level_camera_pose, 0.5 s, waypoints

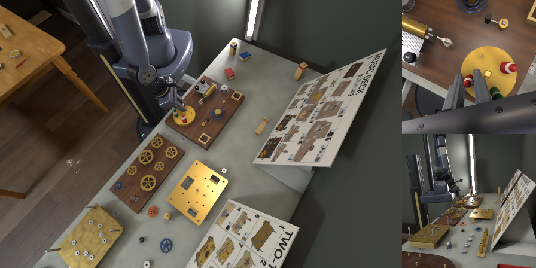R -123 657 429, 41 91 3, 8 -1 -100, 17. Base. Camera 720, -7 90 42, 100 8 0
R469664357541591503508499400017 B500500500

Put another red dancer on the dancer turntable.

R469665357541591503508499400028
